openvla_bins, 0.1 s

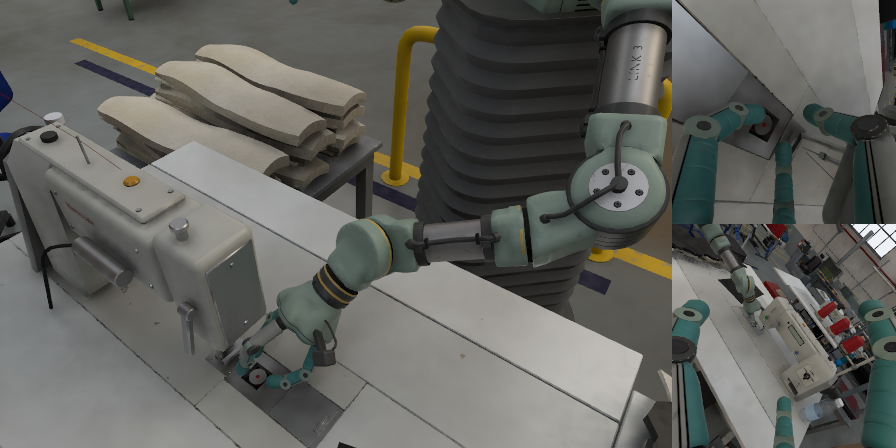R -29 -477 865, -9 77 -64, -98 -19 -9, 142, tips 0 -82 147, 71 41 147, -71 41 147. L -109 200 667, -66 71 24, -52 -19 -83, 42, tips 0 30 147, 25 -15 146, -25 -15 147. Camera 623, -2 -76 -65

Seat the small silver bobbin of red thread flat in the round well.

128 128 128 128 128 128 255 128 128 128 128 128 128 128 128 128 142 121 122 127 135 125 99 128 135 128 134 125 128 122 125 128
